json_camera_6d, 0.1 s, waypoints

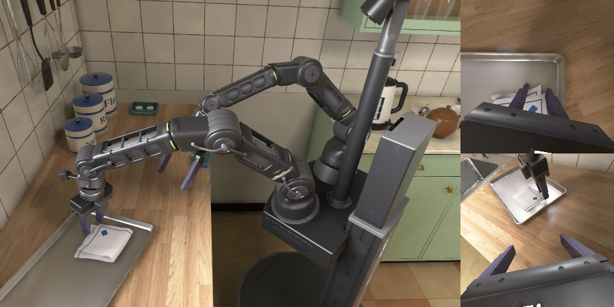R -185 76 1128, -46 88 7, -73 -42 54, 110. L -409 211 1051, -23 73 64, 50 -48 72, 41. Camera 824, 5 -81 -58
{"right": {"position": [-0.185, 0.076, 1.128], "rotation": [-0.509, -0.196, -0.838, -0.727, -0.424, 0.540], "gripper": 0.110}, "left": {"position": [-0.409, 0.211, 1.051], "rotation": [-0.838, -0.482, 0.255, 0.496, -0.479, 0.724], "gripper": 0.041}}

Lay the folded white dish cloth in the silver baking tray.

{"right": {"position": [-0.184, 0.076, 1.128], "rotation": [-0.508, -0.196, -0.838, -0.727, -0.424, 0.540], "gripper": 0.110}, "left": {"position": [-0.406, 0.199, 1.047], "rotation": [-0.659, -0.611, 0.439, 0.726, -0.364, 0.584], "gripper": 0.031}}
